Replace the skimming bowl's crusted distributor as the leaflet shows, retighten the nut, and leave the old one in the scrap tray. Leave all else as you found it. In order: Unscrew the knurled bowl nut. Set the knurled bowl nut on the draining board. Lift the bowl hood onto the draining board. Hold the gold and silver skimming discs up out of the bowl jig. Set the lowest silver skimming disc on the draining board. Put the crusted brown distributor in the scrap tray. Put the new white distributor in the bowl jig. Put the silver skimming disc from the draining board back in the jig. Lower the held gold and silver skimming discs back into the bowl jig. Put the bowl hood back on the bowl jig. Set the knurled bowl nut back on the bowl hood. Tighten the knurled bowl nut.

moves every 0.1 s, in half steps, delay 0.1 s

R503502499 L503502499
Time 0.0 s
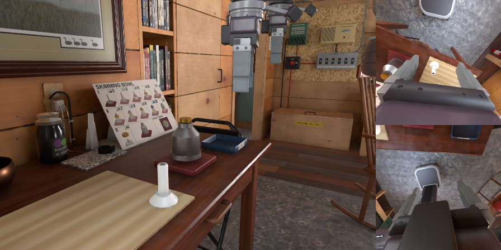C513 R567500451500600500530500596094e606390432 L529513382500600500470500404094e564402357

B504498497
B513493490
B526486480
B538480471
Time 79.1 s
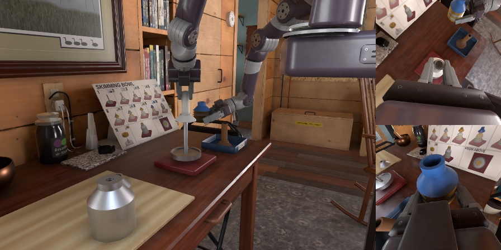C513 R514561536410537478476500597079e579478524 L498528460501579561600500498025e525423403

L501554498
L501568496
L501574496
L501576496
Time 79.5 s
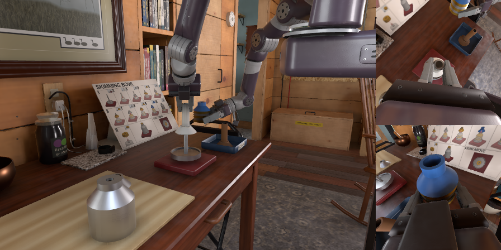C513 R514561536410537478476500597079e579478524 L498540460502579562600500497025e522434406

L501572496
L501560496
L501544496
L501528496
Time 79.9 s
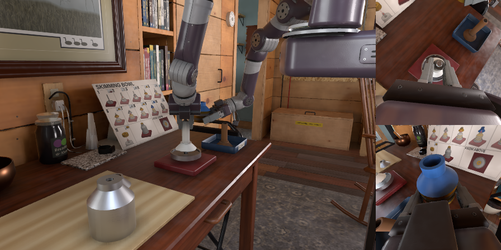C513 R514562536410537478476500597079e579478524 L498553460502579562600500498025e520445407

L501520498
hold
L501504498
hold
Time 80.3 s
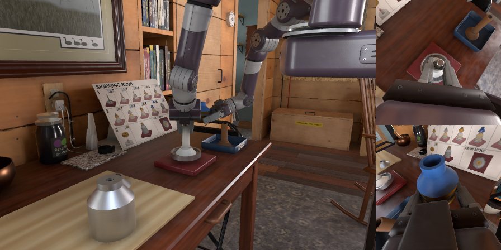C513 R514561536410537478476500597079e579478524 L498555460501579562600500498025e520447408

hold
L501502496500500500535
hold
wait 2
L501498492
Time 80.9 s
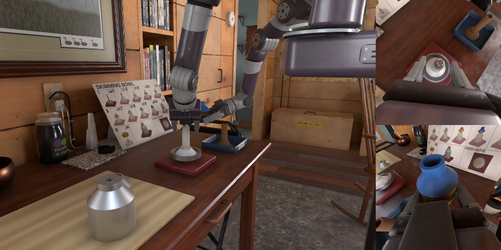C513 R514561536410537478476500597079e579478524 L498555460501579561600500498060e520448408

L501492481
L492486460
L474484439
L450492429
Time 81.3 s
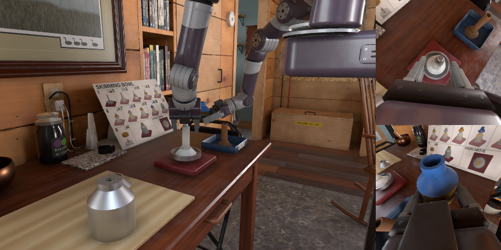C513 R514562536410537478476500597079e579478524 L497553455501579561600500498060e518444403

L426508431
L410518433
L404522433
L405520434
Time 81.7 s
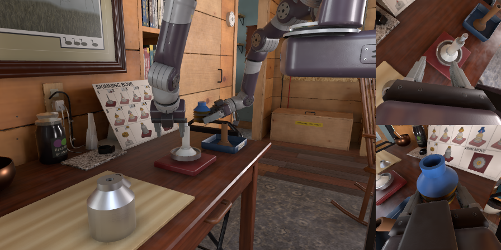C513 R514562536410537478476500597079e579478524 L481554441502579562600500497060e506448394

L403520435
L405520436500500500505
L405520436
L413530441499498502497
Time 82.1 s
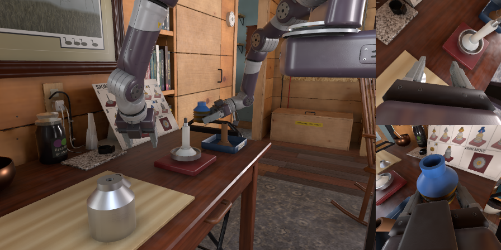C513 R514561535410537478476500597079e579478524 L462558427503578562600499497065e495457384

L433548457
L459554473
L481548488
L494530498
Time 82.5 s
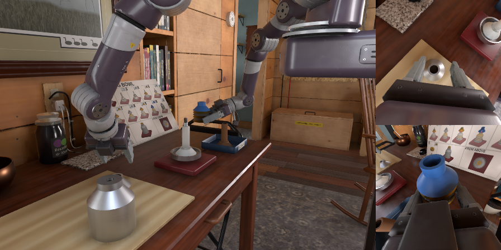C513 R514561535410538478476500597079e579478524 L449567419502578562600499497062e491470380

L500514500
hold
hold
hold
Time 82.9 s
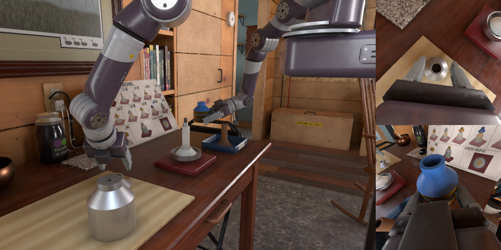C513 R514561535410537478476500597079e579478524 L449570419501579562600500498062e491471380

hold
L501512498
L503524499
L503530499
L500526500
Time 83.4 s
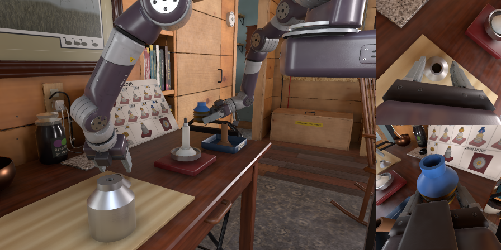C513 R514561535410537478476500597079e579478524 L449573419501579562600500498062e491475380

L501520498
L501510498
L499504497
hold
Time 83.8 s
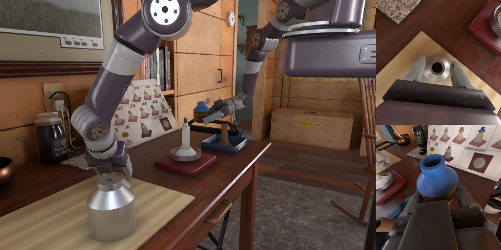C513 R514561535410537478476500597079e579478524 L449576419501579562600500498062e491478380

L501502498500500500463
hold
hold
hold
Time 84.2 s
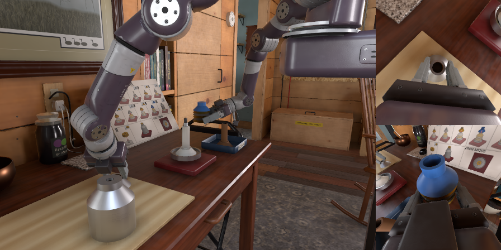C513 R514561535410537478476500597079e579478524 L449576419501579562600500498035e491478380

L503498499
L504490500
L502474501
L504456501
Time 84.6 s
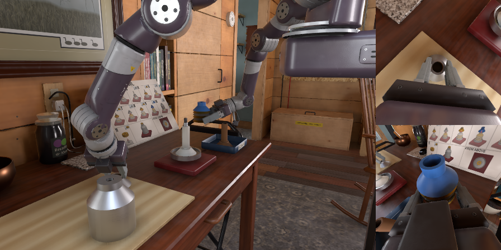C513 R514561535410537478476500597079e579478524 L449575419501579562600500498035e491475380

Re499494504 L509446505e507444505
L512442509
L512452509
L508466507
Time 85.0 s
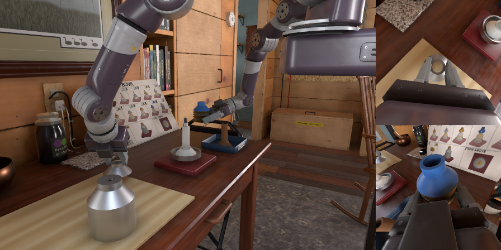C513 R514561535410537478476500597079e579478524 L450563420501579562600501498035e493463381

L505482504
hold
hold
hold
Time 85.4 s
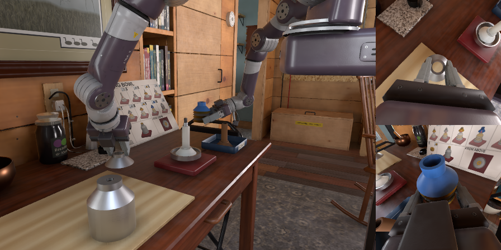C513 R514561535410537478476500597079e579478524 L451560421501579562600500498035e493461382

L507492503
L517480511
L531464525
L550454538
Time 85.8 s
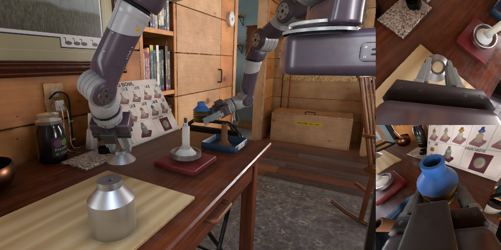C513 R514561535410537478476500597079e579478524 L454556424501579562600500498035e495456383

L564450550
L574450558
L576452563
L578454564
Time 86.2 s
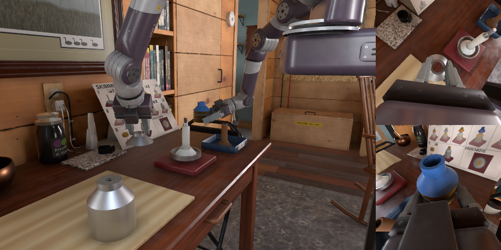C513 R514561535410537478476500597079e579478524 L468545436500579561600501499035e503442391

L579454562
L579452562
L579452562e565452527
L577454562
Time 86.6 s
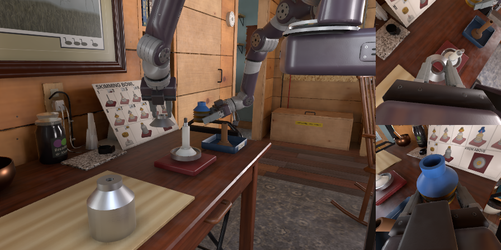C513 R514562536410537478476500597079e579478524 L484535449500579561600501498035e516431398

L573460556
L564472550
L546504537
L530536522
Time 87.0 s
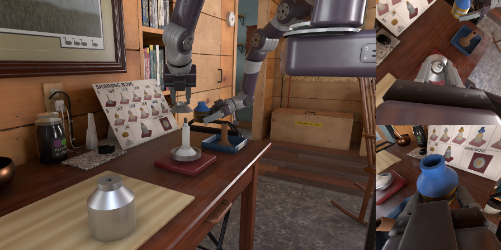C513 R514561536410537478476500597079e579478524 L497530460501579561600500498035e525427403

L514560509
L506572502
L501568496
L500556496
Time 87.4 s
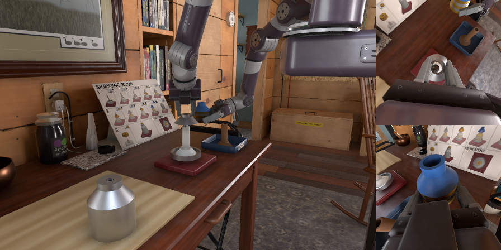C513 R514562536410537478476500597079e579477524 L498543462502579561600499498035e523438406

L500542496
L501530496
L501516498
L501506498
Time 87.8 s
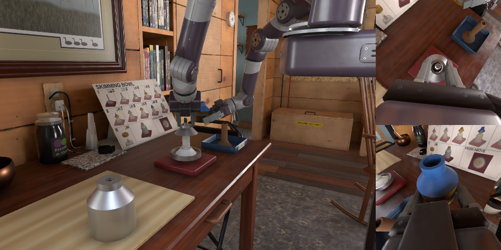C513 R514561536410537478476500597079e579477524 L498550461501579562600500498035e522444406

hold
hold
L501512498
L501526498
L501546498
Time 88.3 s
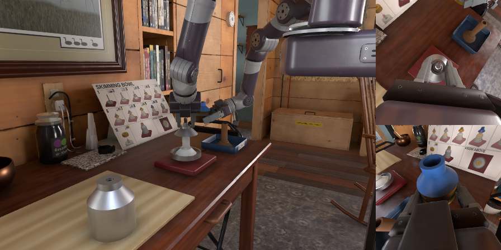C513 R514561535410537478476500597079e579477524 L498551462501579562600500498035e522446407

L501560496
L501560496
L501550496
L501536496
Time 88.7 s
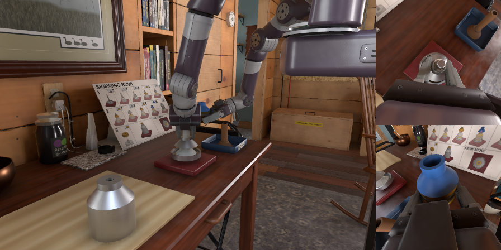C513 R514562536410537478476500597079e579477524 L498562461502579562600500498035e520456408

L501524498
L501514498
hold
hold
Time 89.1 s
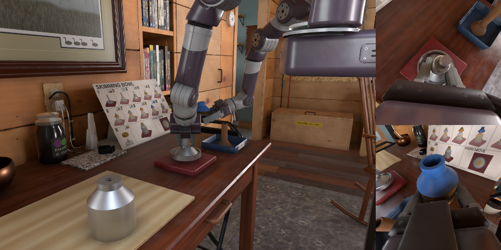C513 R514561535410537478476500597079e579478524 L498566461501579562600500498035e520459408

L501502496500500500527
hold
hold
L501502498
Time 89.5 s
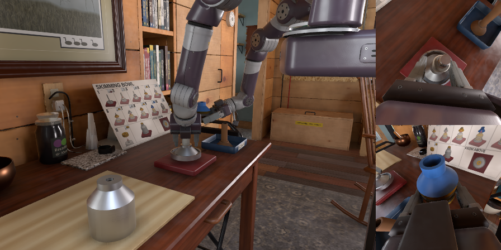C513 R514562536410537478476500597079e579478524 L498567461501579562600500498062e520459408

R501498496 L501500496
R499496491500502500500 L501496487
R496492483500504500500 L498488471
R491482467500508500500 L491478445497500501500
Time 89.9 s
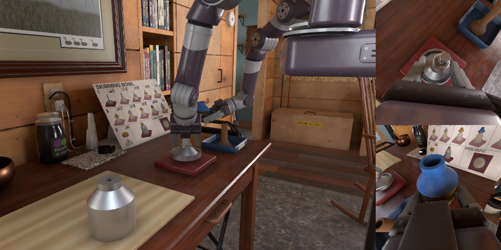C513 R514561534410537479478500597079e578476524 L498565459501579562600500498062e520457407

R487472450500514500500 L485472421494500500504
R483464433499518502500 L474474406485502499500
R479458421499520502500 L462478398478502500500
R478456419499522502500 L455480395476502501500
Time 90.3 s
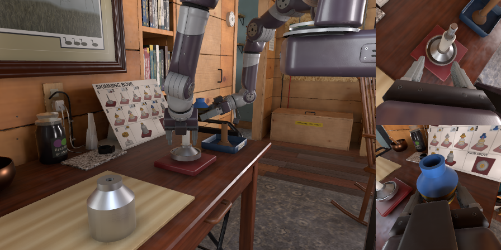C513 R510553522408537491490500600079e571465518 L493559441501584554600500497066e515448398

R478458419500522500500 L452480396476502501500
R480458417500524500500 L451482393474500501500
R480456417502524501500 L451482393474500501504
R480456417501524503500 L451480393474502501500
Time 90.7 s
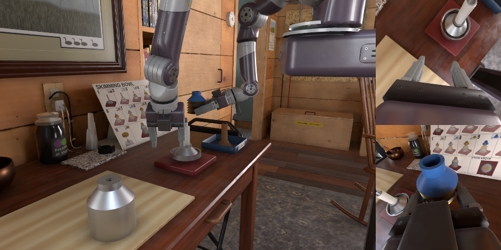C513 R506544505408538507508500600079e558455502 L483555419501592540600501497070e508439389

R478460419499522502500 L453480394474502501500
R478458417499524502500 L452480392474500501500
R479456419501524503500 L453480392474500501500
R482456418502524501500 L453480392473502503500
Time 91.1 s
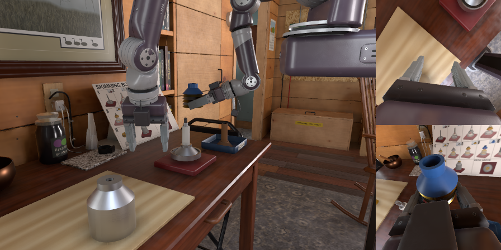C513 R502535488410538523525500597079e548446477 L473550397501597524600500496070e501432381

R482458418499524502500 L453480394473502503504
R480462417499524502500 L454480397474500501500
R479470419499524502500 L458484403474500501500
R483490427499522502500 L468506421478500500500
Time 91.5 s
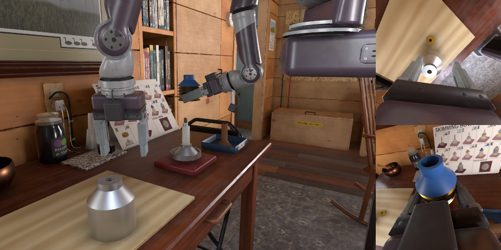C513 R499527471416537538541500591079e547438448 L464546375501600507600500495074e497429373

R485512439499520502500 L476530446484500502500
R490540453498514499500 L487540472
R495562468498508499500 L495534490496500500503
R500572483500504500500 L500520500
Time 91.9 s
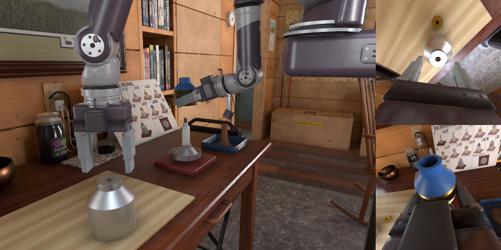C513 R496534460420537547551500586079e547445434 L460552368501600501600499495077e494435370

R501570492 L502506501499500502495
R503564499
R502560501
R502544501 L504502501
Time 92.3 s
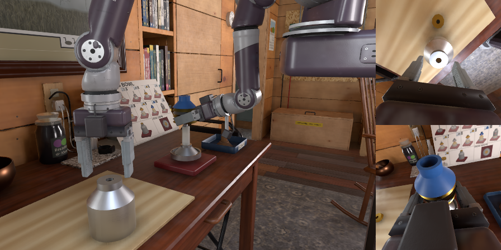C513 R496548460421537548552500586079e545459432 L460553368500600501600500495072e494435370

R502528501
R502512501
R504506501
hold
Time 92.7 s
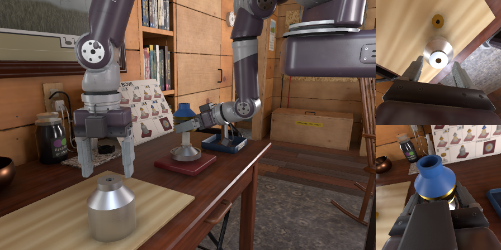C513 R496551460421538548551500586079e545462432 L460553368500600501600500495072e494436370

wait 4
R504500501 L503500503
hold
hold
hold
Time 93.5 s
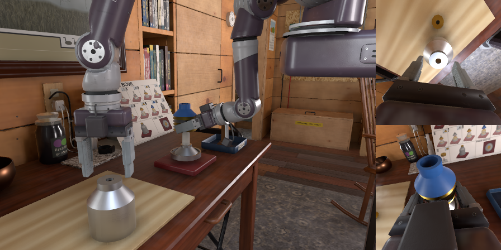C513 R496551460421538548551500586079e545462432 L460553368500600501600500495072e494436371

R503506503
R503510503
R504512501
R504514501
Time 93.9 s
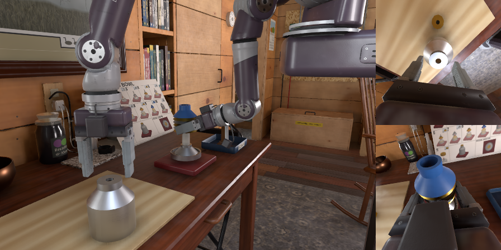C513 R496553460421537548552500586079e545464433 L460553368500600501600500495072e494436371

R504516500
R504514500
hold
hold
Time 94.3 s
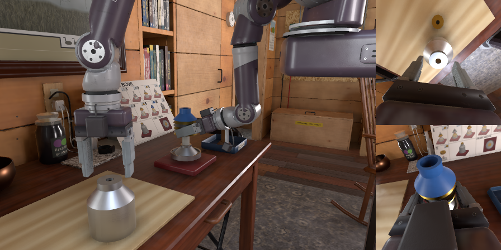C513 R496556460421537548552500586079e545466433 L460553368500600501600500495072e494436371

hold
R502510501
R502522501
R502538501
R502550501
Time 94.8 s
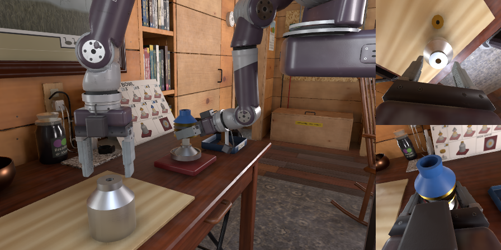C513 R496559460421537548552500586079e545471433 L460553368500600501600500495072e494436371

R502550501
R504542501
R504532501
R502522501
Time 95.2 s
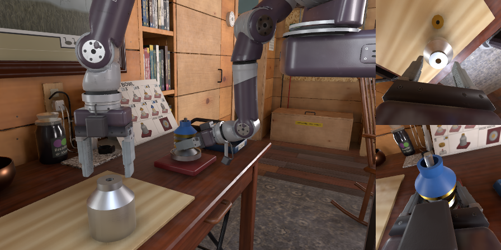C513 R496568460421537548552500586079e546480433 L460553368500600501600500495072e494436371

hold
R502504501
hold
hold
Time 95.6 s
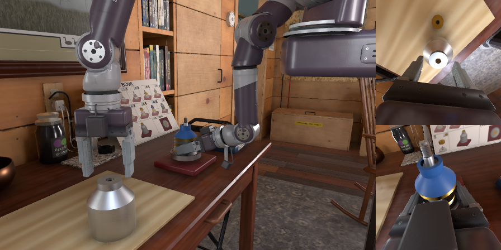C513 R496570460420537548551500586079e546481433 L460553368500600501600500495072e494436371

L502512501
L504522501
L503528503
L501526503
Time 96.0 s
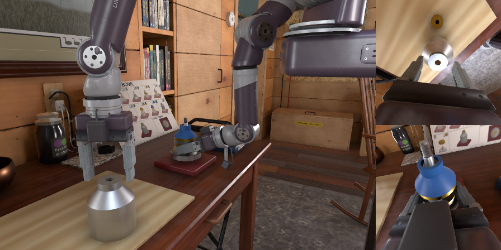C513 R496570460421537548552500586079e546481433 L461557368500600501600500495072e493439371

L502518501
L502510501
hold
hold
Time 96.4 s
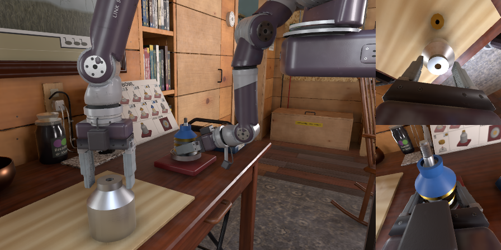C513 R496570460420537548552500586079e546481433 L461560368500600501600500495072e492441371

R502504501500500500515 L502500501498502499465
hold
L502500501500500500500
hold
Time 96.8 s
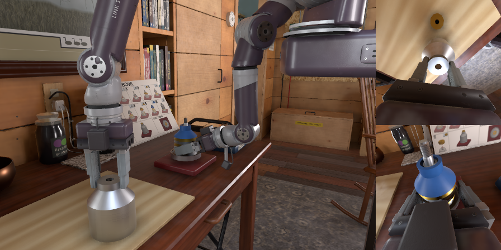C513 R496570460421537548552500586094e546481433 L461559368500600500600500494048e492441371

R503502499
R508492495 L502490501
R516478491 L502478501
R530454484 L502454501
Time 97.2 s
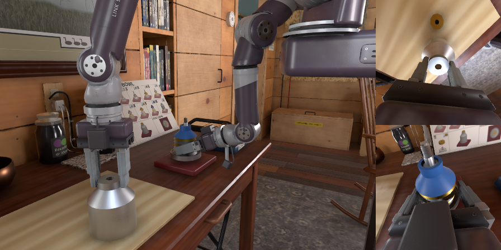C513 R498568459421537548551500586094e547479432 L460558368501600500600499494049e492439371

R543432482 L505432504
R552416494 L508414514
R554410516 L511408521
R543420551 L511416528
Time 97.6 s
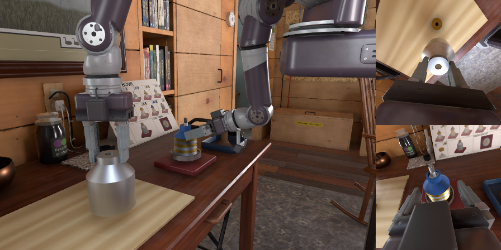C513 R507551458420538547551500586094e549462428 L461541371500600500600500494049e498425373

R531438582 L511430528
R518458603 L509450523
R511472611 L507468515
R506478612 L505486508
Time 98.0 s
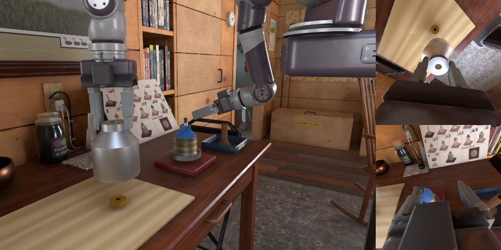C513 R511541477420538547551500586094e545453448 L463530375500600500600500494049e503417376

R508480612
R508482614499502502500
R508482614e522474633 Le504496501
R506482607
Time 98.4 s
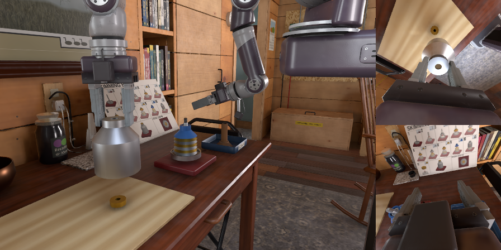C513 R511537501421538548552500586094e547449476 L463530375500600500600500494049e503416376

R506484596
R505486570
R504492545
R503496520
